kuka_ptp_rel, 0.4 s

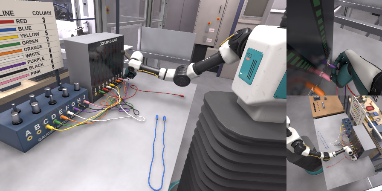R joints 36 27 61 -4 -75 104, 576 -553 39, 51 10 -85, -22 -95 -24, 0, tips 18 36 105, 18 57 108, 6 44 64, -10 41 57, -22 41 52. Torso joints 370. Base. Camera 437 535 515, -1 -88 -48, -100 -3 8

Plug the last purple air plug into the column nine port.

PTP_REL {A1 2.53, A2 -0.66, A3 -3.72, A4 -0.99, A5 1.46, A6 -0.57}
SET_ring({ring_x 0.4, ring_y 1.3, ring_z -1.5})
